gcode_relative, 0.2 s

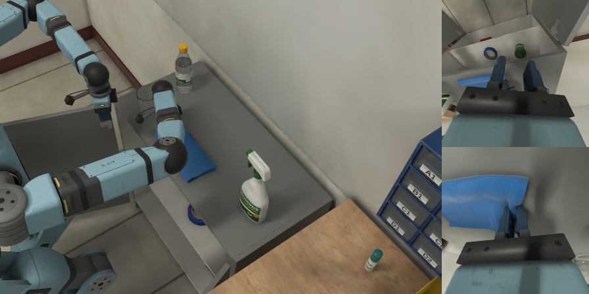R 635 -15 817, 0 -24 -97, 2 97 -24, 9. L 446 89 937, 0 0 -100, 42 91 0, 36. Camera 109 -990 2178, 37 48 -80, 82 -57 4

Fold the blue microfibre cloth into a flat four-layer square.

T1 G91 G1 X0.4 Y0.1 Z2.5 A0.0 B0.0 C0.0 S4.6
